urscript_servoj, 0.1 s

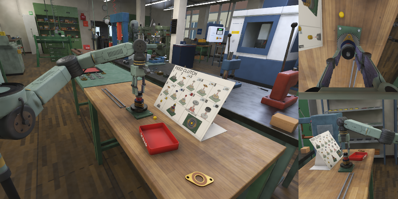R joints -58 105 77 76 77 106 58, 770 175 1001, 0 0 -100, -99 -16 0, 42. Torso joints 618. Base. Camera 406 -575 1304, 46 80 -39, 87 -49 4
servoj([-1.0085, 1.8404, 1.3423, 1.3345, 1.3508, 1.8499, 1.0202])
rq_move(165)
set_torso([0.618])
set_base([0.000, 0.000, 0.0000])

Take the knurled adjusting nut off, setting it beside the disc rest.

servoj([-1.0130, 1.8618, 1.3710, 1.3347, 1.3246, 1.8274, 1.5229])
set_base([0.000, 0.000, 0.0003])
